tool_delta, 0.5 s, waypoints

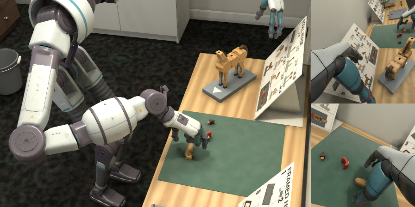R 42 1241 1173, 6 99 13, 92 0 -40, 64, tips 22 0 153, 22 115 154, 9 54 93. L 398 1042 1650, -23 97 -1, -29 -6 96, 119, tips 21 14 152, 30 -130 154, 6 -130 154. Camera 1290, -5 66 75, 100 7 0

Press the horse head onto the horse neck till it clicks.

R497498516500499499484t500512500i500488500m500500500 L500500500500499500500t500500500
